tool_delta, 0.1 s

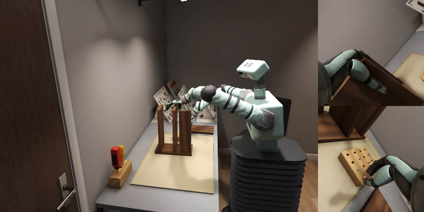R 205 744 1704, 0 100 0, -100 0 -5, 17, tips 13 25 105, 20 54 105, 5 54 105. L 84 536 1535, -29 95 13, 88 31 -37, 81, tips 13 10 103, 17 -89 104, 4 -90 105. Base. Camera 821, -1 31 95, 100 4 0

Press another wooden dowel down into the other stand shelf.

R499501504500500500500t500500500m500500500 L499504517500500500499t500499500i500500501m500500500 B500500500
